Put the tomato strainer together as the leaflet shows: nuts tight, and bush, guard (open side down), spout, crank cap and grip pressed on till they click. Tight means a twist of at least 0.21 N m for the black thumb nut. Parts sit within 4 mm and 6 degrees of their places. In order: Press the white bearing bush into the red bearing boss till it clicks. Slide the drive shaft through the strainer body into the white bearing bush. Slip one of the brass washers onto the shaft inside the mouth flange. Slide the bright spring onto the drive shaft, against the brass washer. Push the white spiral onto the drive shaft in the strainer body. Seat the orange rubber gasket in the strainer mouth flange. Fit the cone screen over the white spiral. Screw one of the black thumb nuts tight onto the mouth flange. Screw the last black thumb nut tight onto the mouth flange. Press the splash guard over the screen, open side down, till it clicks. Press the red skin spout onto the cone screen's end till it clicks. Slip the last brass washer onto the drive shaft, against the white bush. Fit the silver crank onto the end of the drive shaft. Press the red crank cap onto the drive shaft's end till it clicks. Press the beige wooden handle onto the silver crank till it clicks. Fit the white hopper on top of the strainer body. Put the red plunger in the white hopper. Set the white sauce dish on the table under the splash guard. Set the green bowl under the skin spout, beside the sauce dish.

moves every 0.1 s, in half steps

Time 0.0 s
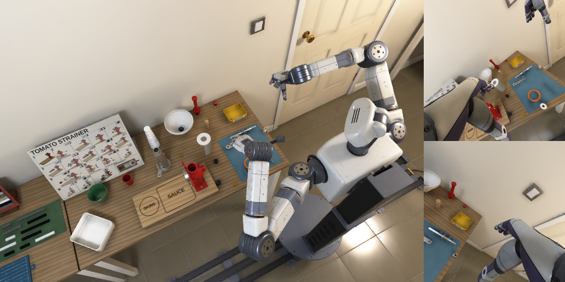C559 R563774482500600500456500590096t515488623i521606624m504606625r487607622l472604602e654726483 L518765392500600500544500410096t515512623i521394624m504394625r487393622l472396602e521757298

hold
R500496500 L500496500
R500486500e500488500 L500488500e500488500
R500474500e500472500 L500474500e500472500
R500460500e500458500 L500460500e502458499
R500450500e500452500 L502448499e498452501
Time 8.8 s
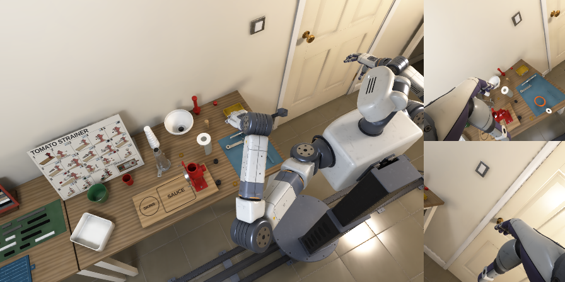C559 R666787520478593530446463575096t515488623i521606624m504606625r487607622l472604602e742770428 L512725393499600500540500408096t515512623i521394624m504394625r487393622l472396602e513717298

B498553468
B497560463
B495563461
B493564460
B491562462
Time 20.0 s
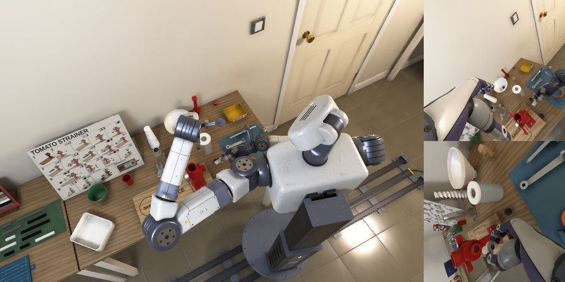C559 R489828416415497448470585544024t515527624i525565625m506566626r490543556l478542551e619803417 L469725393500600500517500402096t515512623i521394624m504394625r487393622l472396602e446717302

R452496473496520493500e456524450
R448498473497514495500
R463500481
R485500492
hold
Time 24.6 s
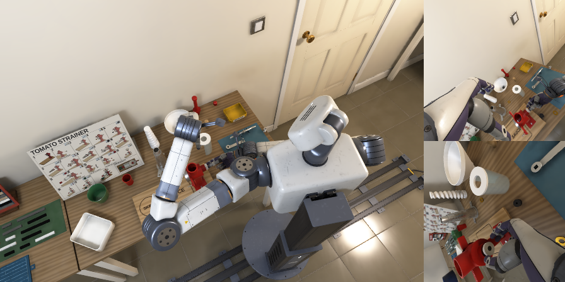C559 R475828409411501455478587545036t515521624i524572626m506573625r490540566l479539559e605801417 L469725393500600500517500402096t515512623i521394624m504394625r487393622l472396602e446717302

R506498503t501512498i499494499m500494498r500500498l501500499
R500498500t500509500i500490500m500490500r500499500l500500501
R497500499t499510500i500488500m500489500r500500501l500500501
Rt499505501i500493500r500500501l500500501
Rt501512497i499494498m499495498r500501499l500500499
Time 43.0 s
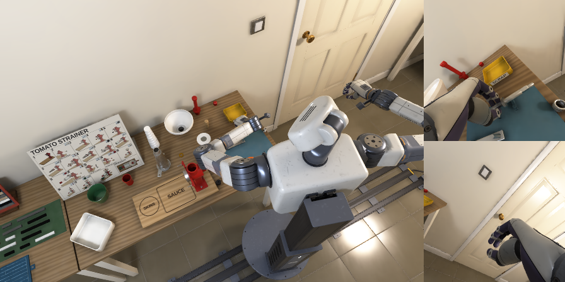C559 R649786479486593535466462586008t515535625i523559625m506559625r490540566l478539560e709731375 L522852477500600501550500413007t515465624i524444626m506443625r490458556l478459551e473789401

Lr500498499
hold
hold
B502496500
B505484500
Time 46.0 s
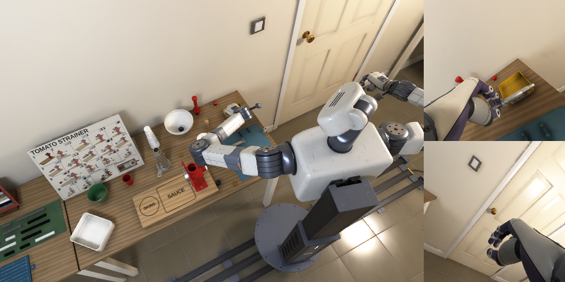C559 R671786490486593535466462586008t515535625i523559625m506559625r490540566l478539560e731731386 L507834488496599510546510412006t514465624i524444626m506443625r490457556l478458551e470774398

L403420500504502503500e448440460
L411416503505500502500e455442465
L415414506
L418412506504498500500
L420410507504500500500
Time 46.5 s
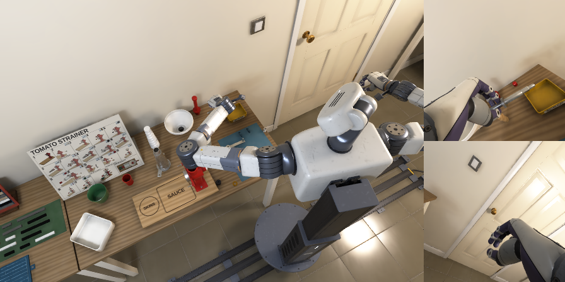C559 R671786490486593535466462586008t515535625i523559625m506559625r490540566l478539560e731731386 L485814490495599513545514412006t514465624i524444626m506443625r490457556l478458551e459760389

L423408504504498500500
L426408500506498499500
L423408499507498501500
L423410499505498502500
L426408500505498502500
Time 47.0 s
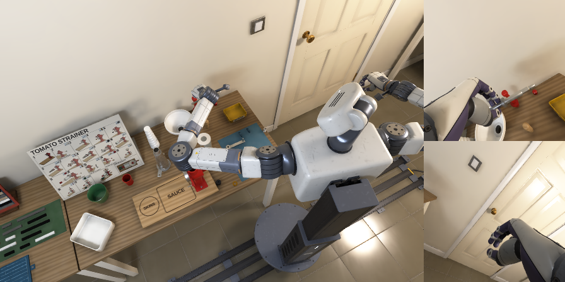C559 R671786490486593535466462586008t515535625i523559625m506559625r490540566l478539560e731731386 L466791490495598518547518413006t514465624i524444625m506443625r490457556l478458551e454750381

L430410496506498499500
L427412486506496499500
L422414475507496501500
L418420463508498503500
L416430451510498502500
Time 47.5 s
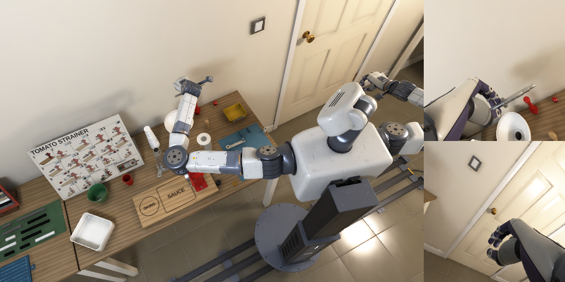C559 R671786490486593535466462586008t515535625i523559625m506559625r490540566l478539560e731731386 L448770485494597523548524416006t514465624i524444625m506443625r490457556l478458551e451741373

L418448432509498500500
L418468416509498500500
L426494405508500503500
L435512401508500503500
L449530398505500502500e520444404
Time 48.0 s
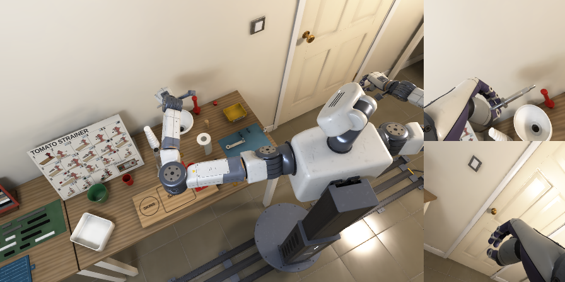C559 R671786490486593535466462586008t515535625i523559625m506559625r490540566l478539560e731731386 L429767464492595530548530418006t514465624i524444625m506443625r490457556l478458551e451729349

L456542397505500502500e527448408
L461552394505500502500
L466556396505502502500
L468558399
L472560402503502501500
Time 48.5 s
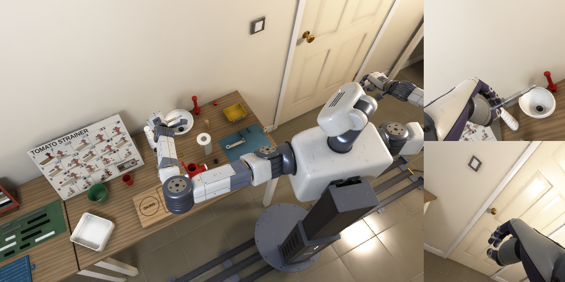C559 R671786490486593535466462586008t515535625i523559625m506559625r490540566l478539560e731730386 L420780439491594534547534419006t514465624i524444625m506443625r490457556l478458551e458717330

L475564403503502501500
L478566401504502503500
L480568405
L481572402503500501500
L483572405503502501500
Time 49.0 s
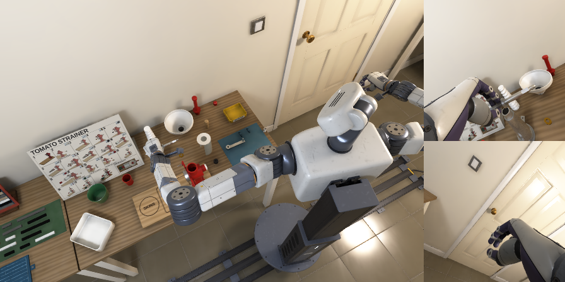C559 R671786490486593535466462586008t515535625i523559625m506559625r490540566l478539560e731730386 L415797415490592537546537419006t514465624i524444625m506443625r490457556l478458551e464715320

L484576404504502503500
L486574408t503482493m500507497
L488576407501502502500
L489574404501502502500
L491574404502502504500
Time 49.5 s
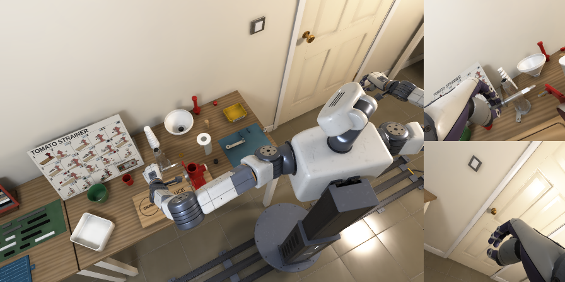C559 R671786490486593535466462586008t515535625i523559625m506559625r490540566l478539560e731730386 L411815392489591539543540419006t514465624i524444625m507443625r490457556l478458551e465719317

L496574410
L506572420503502501500e496538500
L524554451
L537532481
L531512500
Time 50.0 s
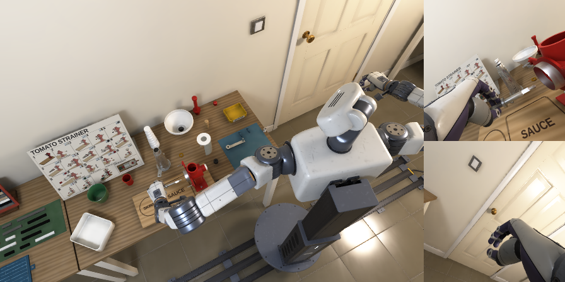C559 R671786490486593535466462586008t515535625i523559625m506559625r490540566l478539560e731731386 L415828379488590541542542420006t514465624i524444625m507443625r490457556l478458551e465727316

hold
hold
L500500500
hold
Le509508486
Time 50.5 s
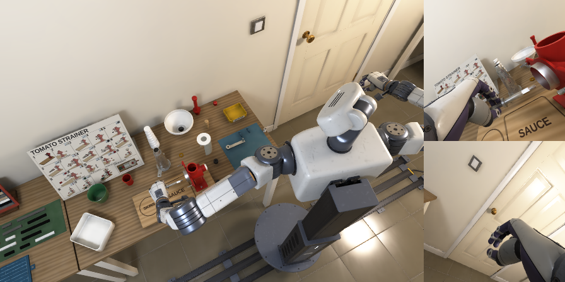C559 R671786490486593535466462586008t515535625i523559625m506559625r490540566l478539560e731731386 L416829379488591541542542420006t514465624i524444625m507443625r490457556l478458551e465727315

L500498500501500502500e520526469
Le531536455
Le536542457
Le537542458
Le533542467
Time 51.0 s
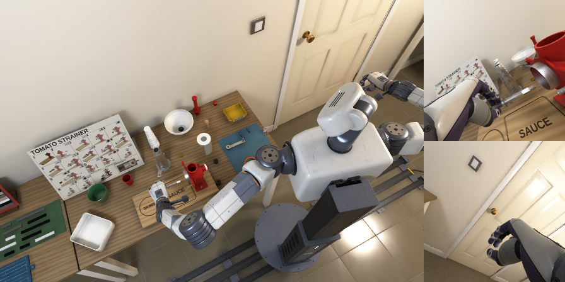C559 R671786490486593535466462586008t515535625i523559625m506559625r490540566l478539560e731731386 L416829379487590541542542420006t514465624i524444625m507443625r490457556l478458551e472735306

Le534540469
Le530538475
Le529540478
Le528534481
Le528536484
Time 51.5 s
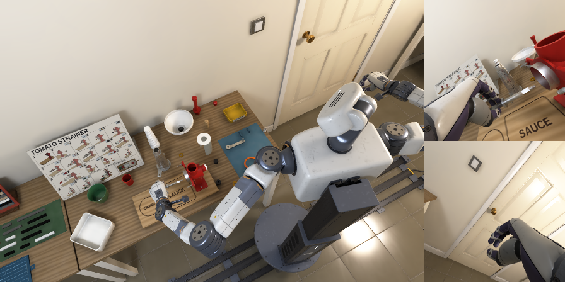C559 R671786490486593535466462586008t515535625i523559625m506559625r490540566l478539560e731731386 L416829379487590541542542420006t514465624i524444625m507443625r490457556l478458551e480745300

Lt504482494m499508497e527534486
Le528536488
Le525538492
Le526540493
Le527542495
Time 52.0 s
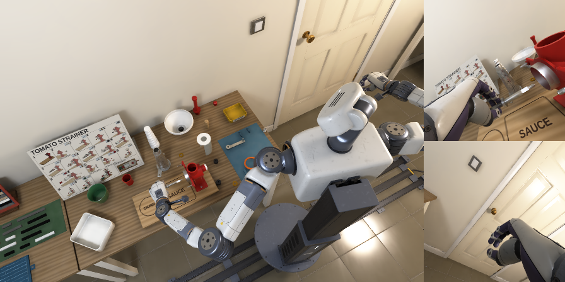C559 R671786490486593535466462586008t515535625i523559625m506559625r490540566l478539560e731731386 L416828379488590541542542420006t515465624i524444625m507443625r490457556l478458551e486754297

Le528544497
Le527546500
Le529550503
Le530554507
Le523542506
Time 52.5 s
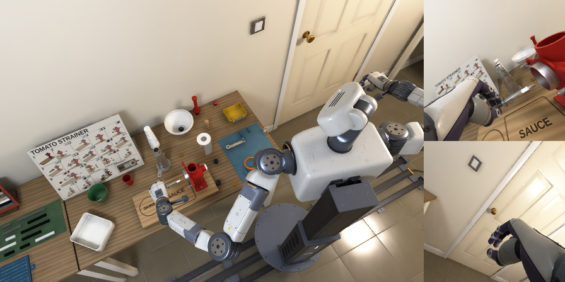C559 R671786490486593535466462586008t515535625i523559625m506559625r490540566l478539560e731730386 L416829379488590541542542420006t515465624i524444625m507443625r490457556l478458551e493766298

hold
hold
hold
hold
Le490484498
Le482468496
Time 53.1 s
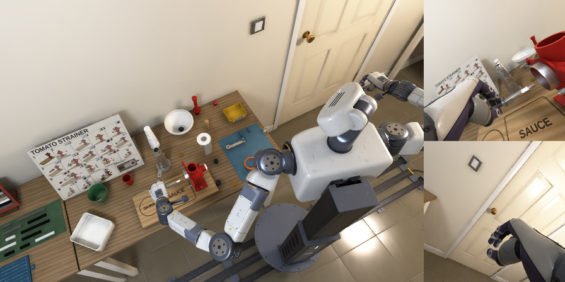C559 R671786490486593535466462586008t515535625i523559625m506559625r490540566l478539560e731731386 L416828379488590541542542420006t515465624i524444625m507443625r490457556l478458551e494768298

Le477460494
Le478462496
Le479464498
Le482470500
hold
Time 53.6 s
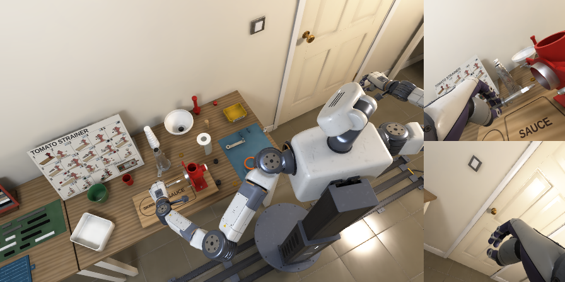C559 R671786490486593535466462586008t515535625i523559625m506559625r490540566l478539560e731731386 L416828379487590541542542420006t515465624i524444625m507443625r490457556l478458551e489759297

hold
hold
L506502503502500495500
L511502508504500491500
L523502515
L532498519
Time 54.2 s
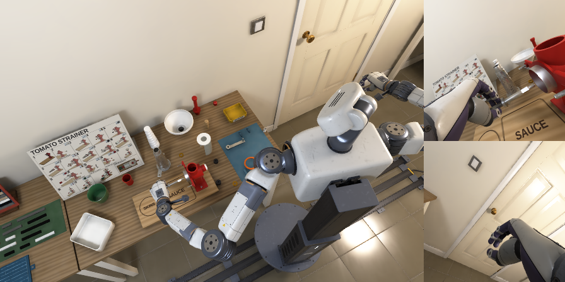C559 R671786490486593535466462586008t515535625i523559625m506559625r490540566l478539560e731731386 L418829381491590543544542420006t515465624i524444625m507443625r490457556l478458551e488758297

L545496522
L550494524
L555494523
L552496523
L543498523t502482494i499509497
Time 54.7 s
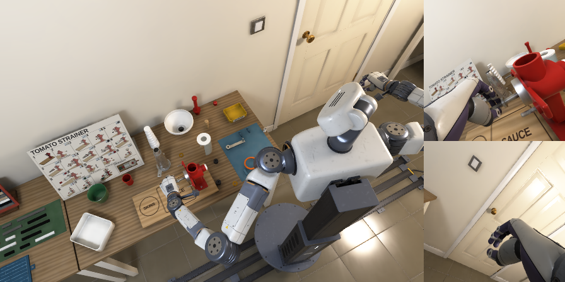C559 R671786490486593535466462586008t515535625i523559625m506559625r490540566l478539560e731731386 L430828386491590542544542421006t515465624i524444625m507443625r490457556l478458551e492756294

L535498520
L525498514
L517498507
L508498503
hold
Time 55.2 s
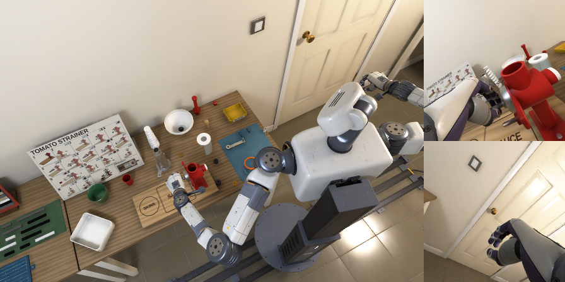C559 R671786490486593535466462586008t515535625i523559625m506559625r490540566l478539560e731731386 L436828389491590542544542420006t515465624i525445626m507443626r490457556l478458551e493755293

hold
hold
hold
hold
L497498499
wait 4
L504500500500498500500t503481493i497508497
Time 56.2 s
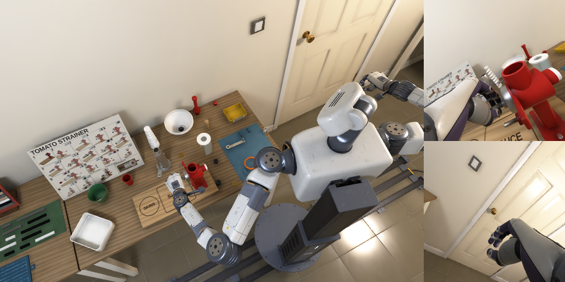C559 R671786490486593535466462586008t515535625i523559625m506559625r490540566l478539560e731731386 L436828389491590543544542420006t515465624i525445626m507443626r490457556l478458551e493755293

L507500501500496500500
L507500501
L505498502
L505498502
L505498502
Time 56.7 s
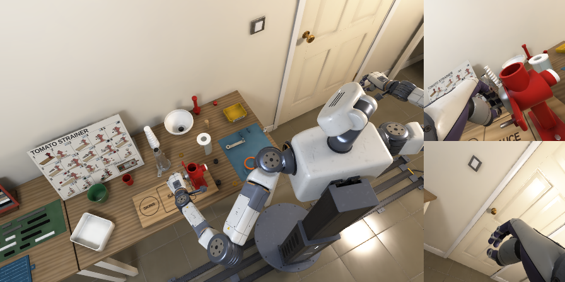C559 R671786490486593535466462586008t515535625i523559625m506559625r490540566l478539560e731731386 L437828390490590542545542421006t515465624i523444626m507443626r490457556l478458551e494755293

L505500502
L505500502
L504502503
L504504503501500497500
L504506503503500492500
